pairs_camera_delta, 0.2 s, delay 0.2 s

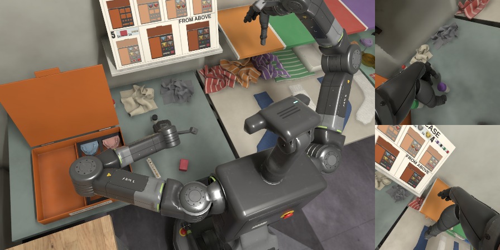R 231 -324 906, -7 51 86, -34 -82 46, 96, tips 15 -12 123, 21 106 124, 4 106 125, -13 107 122, -28 104 102. L -91 52 1181, -7 51 86, 26 84 -48, 34, tips 15 -13 124, 15 -80 125, 6 -44 74, -10 -40 66, -22 -39 59. Base. Camera 1901, 7 -51 -86

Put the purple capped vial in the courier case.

R: position x=+0 y=+0 z=+0 thumb thumb_x=+0 thumb_y=+0 thumb_z=+0 | L: position x=+0 y=+5 z=+6 rotation rx=+0.1 ry=+0.0 rz=+0.0 grip=-1 thumb thumb_x=+0 thumb_y=-3 thumb_z=+0 index index_x=+0 index_y=+2 index_z=+0 middle middle_x=+0 middle_y=+0 middle_z=-1 ring ring_x=+0 ring_y=+0 ring_z=+0 little little_x=+0 little_y=+0 little_z=-1 | base forward=+0 left=+0 turn_left=+0.0
